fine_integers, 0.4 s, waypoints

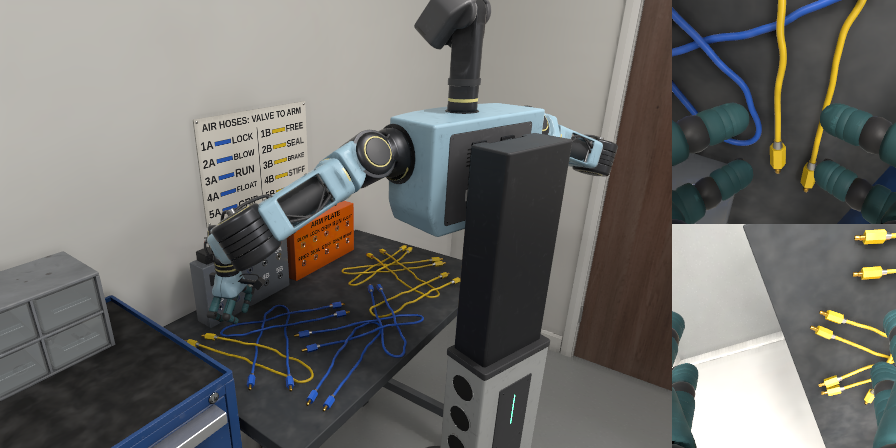R 302 -364 1031, 0 0 -100, 0 100 0, 112, tips 19 -66 131, 19 66 131, -19 66 131, -19 -66 131. L 330 445 896, 0 0 -100, -66 75 0, 34, tips 19 25 110, 19 -25 109, -19 -25 110, -19 25 109. Base. Camera -662 764 1549, 79 -49 -37, -54 -84 -2
30161,-36425,103145,-71,31387,15,11170,1856,-6599,13110,1857,6588,13114,-1857,6589,13114,-1857,-6592,13112,33042,44508,89600,10984,-29395,0,3395,1856,2528,10952,1857,-2487,10907,-1857,-2534,10960,-1857,2523,10947,0,0,0

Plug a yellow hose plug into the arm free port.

30107,-36411,103158,-70,31395,27,11170,1856,-6583,13116,1857,6567,13123,-1857,6567,13122,-1857,-6567,13122,35830,46770,90909,11079,-29333,46,3425,1856,2566,10959,1857,-2598,10921,-1857,-2566,10970,-1857,2592,10973,3,-7,0
